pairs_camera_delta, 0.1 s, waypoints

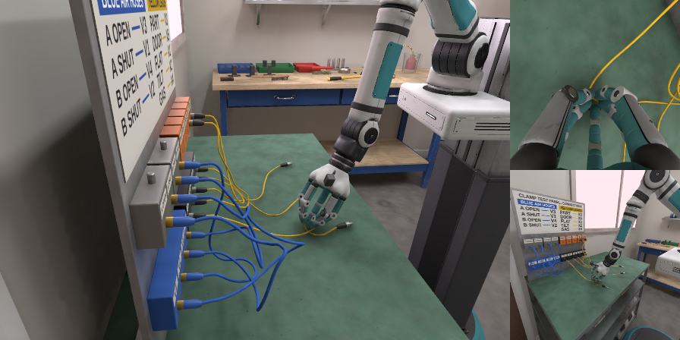R 137 126 834, -47 87 14, -25 -28 93, 16, tips 0 -14 147, 13 -4 147, 8 11 147, -12 16 149, -13 -4 146. Base. Camera 520, 1 -90 -45

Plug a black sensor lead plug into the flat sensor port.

position x=-20 y=-9 z=-49 rotation rx=-3.9 ry=-11.4 rz=+0.1 grip=+32 thumb thumb_x=+0 thumb_y=-18 thumb_z=+0 index index_x=+18 index_y=-6 index_z=+0 middle middle_x=+10 middle_y=+15 middle_z=+0 ring ring_x=-7 ring_y=+10 ring_z=-2 little little_x=-18 little_y=-6 little_z=+1 | base forward=+0 left=+0 turn_left=+0.0
